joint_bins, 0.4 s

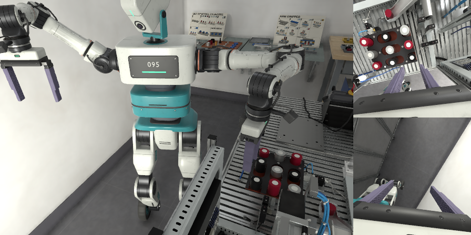R joints -11 131 28 99 -48 94 -155, 386 -356 362, 0 0 -100, 0 -100 0, 128. L joints 110 60 -104 93 100 -93 97, 475 357 197, -1 0 -100, 91 -42 0, 53. Torso joints 356. Base. Camera 1064 218 716, -84 -12 -52, -12 99 -4

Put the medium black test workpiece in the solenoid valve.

128 128 128 128 128 128 128 255 120 134 126 110 121 133 128 105 128 128 128 128
